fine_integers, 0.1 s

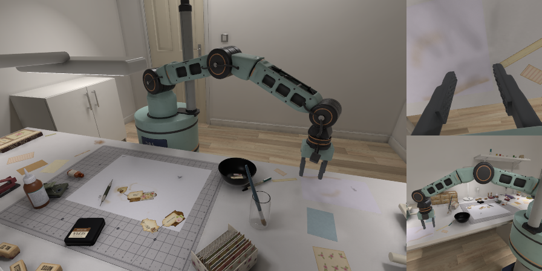R 296 699 770, 0 0 -100, 0 -100 0, 48. Camera 971 555 1231, -84 -30 -44, -32 95 -3
29561,69929,77044,31384,-41,-62,4786

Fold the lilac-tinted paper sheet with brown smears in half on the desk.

30822,70625,75021,31381,-33,-71,4787
